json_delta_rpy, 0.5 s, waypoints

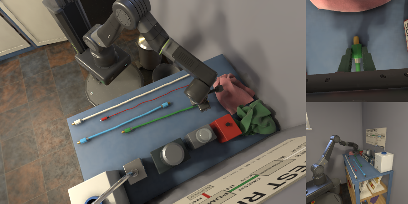R 734 74 19, 21 36 -91, 86 -50 0, 20. Base. Camera 727 -316 785, -23 28 -93, 77 64 0

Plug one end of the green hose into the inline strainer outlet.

{"arm": {"position": {"x": -3.3, "y": -24.3, "z": 55.3}, "rotation": {"roll": -0.1, "pitch": -0.2, "yaw": -22.8}, "grip": 0.00}, "base": {"forward": -0.1, "left": -0.1, "turn_left": 0.0}}
